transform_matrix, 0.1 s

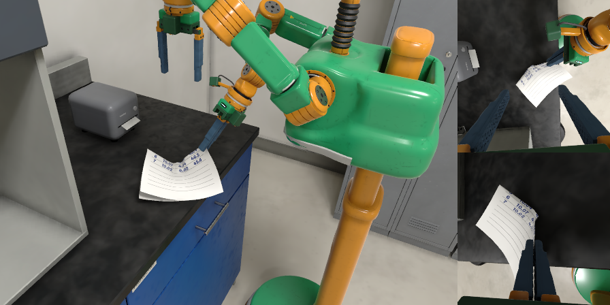R 324 133 76, 39 40 -83, -15 -86 -49, 2. L 380 149 278, 1 0 -100, -100 0 -1, 80. Camera -62 835 610, 34 -75 -57, -90 -44 4
right matrix: 0.908 -0.153 0.391 0.324 -0.317 -0.861 0.398 0.133 0.275 -0.485 -0.830 0.076; gripper: 0.002
left matrix: -0.002 -1.000 0.006 0.380 -1.000 0.002 -0.003 0.149 0.003 -0.006 -1.000 0.278; gripper: 0.080

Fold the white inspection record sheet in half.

right matrix: 0.911 -0.146 0.387 0.324 -0.309 -0.863 0.400 0.133 0.275 -0.484 -0.831 0.076; gripper: 0.000
left matrix: -0.002 -1.000 0.007 0.380 -1.000 0.002 -0.003 0.149 0.003 -0.007 -1.000 0.278
